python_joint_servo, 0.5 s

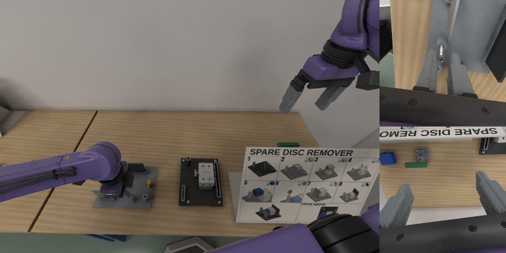R joints 169 81 47 115 9 -164 116, 353 -383 383, 0 0 -100, 10 99 0, 94. L joints 102 52 69 132 -65 -92 1, 361 146 106, 0 0 -100, 97 -25 0, 20. Torso joints 797. Base. Camera 126 -19 659, 63 -16 -76, -24 -97 0
right.servo_j([2.954, 1.420, 0.826, 2.003, 0.164, -2.857, 2.017])
right.gripper.move(0.094)
left.servo_j([1.783, 0.910, 1.203, 2.301, -1.132, -1.597, 0.019])
left.gripper.move(0.020)
torso.move(0.797)
base.move(0.000, 0.000, 0.000)

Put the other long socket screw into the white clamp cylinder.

left.servo_j([1.763, 0.906, 1.188, 2.297, -1.170, -1.575, 0.015])
